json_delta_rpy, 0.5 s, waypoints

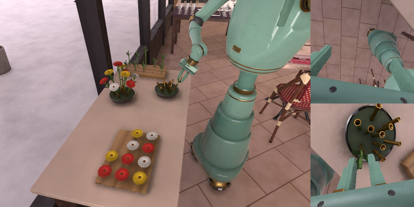R 358 -169 928, 37 -20 -91, 54 -75 38, 22. L 312 386 1394, 0 0 -100, 0 -100 0, 110. Base. Camera 835 741 1551, -25 -73 -63, -95 32 0

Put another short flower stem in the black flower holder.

{"right": {"position": {"x": -9.1, "y": 6.0, "z": 21.0}, "rotation": {"roll": -0.6, "pitch": 0.3, "yaw": 0.0}}, "left": {"position": {"x": -0.1, "y": -0.3, "z": 0.6}, "rotation": {"roll": 0.0, "pitch": -0.1, "yaw": 0.0}}, "base": {"forward": 0.1, "left": -0.1, "turn_left": 0.1}}
